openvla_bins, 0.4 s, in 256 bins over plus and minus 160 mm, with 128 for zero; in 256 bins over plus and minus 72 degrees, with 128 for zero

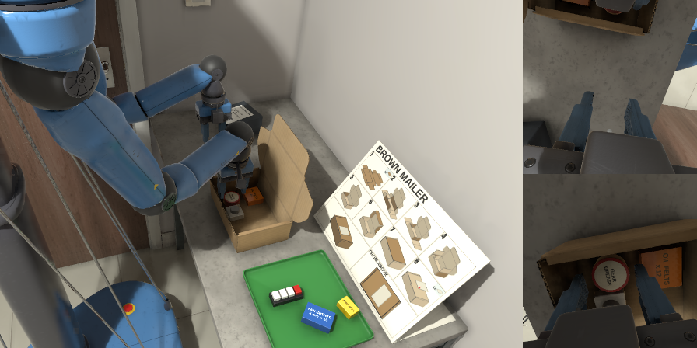R -88 49 1251, -13 67 73, 92 -19 34, 58. L -144 -109 1271, -6 79 62, -92 19 -34, 40. Base. Camera 1726, 9 -74 -66

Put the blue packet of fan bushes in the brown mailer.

159 127 67 124 149 146 183 128 128 128 128 128 128 109 128 128 128
